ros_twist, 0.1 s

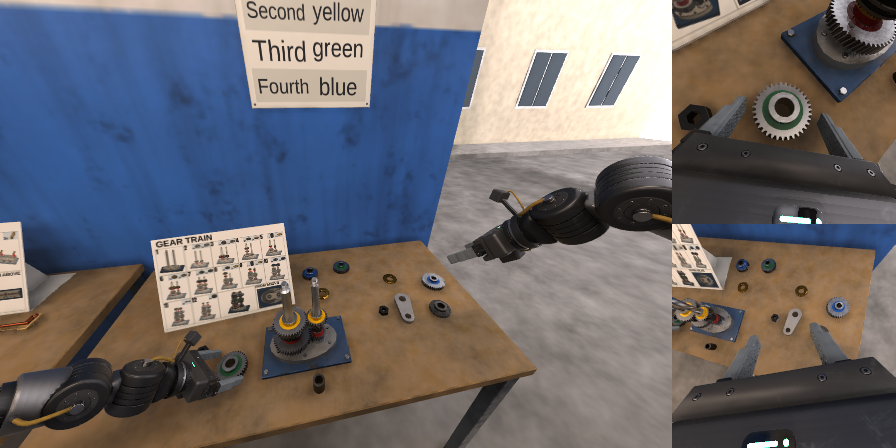R 510 -411 1115, 59 26 -76, 40 -91 0, 70. L 527 209 808, 45 -53 -72, -77 -64 0, 100. Base. Head -11 30. Camera 139 -18 1450, 85 -17 -50, -20 -98 0

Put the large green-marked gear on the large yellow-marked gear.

right_twist: {linear: {x: 0.000, y: 0.000, z: 0.000}, angular: {x: 0.00, y: 0.00, z: 0.00}}
right_gripper: {position: 0.070}
left_twist: {linear: {x: 0.018, y: -0.017, z: -0.018}, angular: {x: 0.00, y: 0.00, z: 0.00}}
left_gripper: {position: 0.100}
cmd_vel: {linear: {x: 0.000, y: 0.000}, angular: {z: 0.00}}
head: {pan: 0.00, tilt: 0.00}
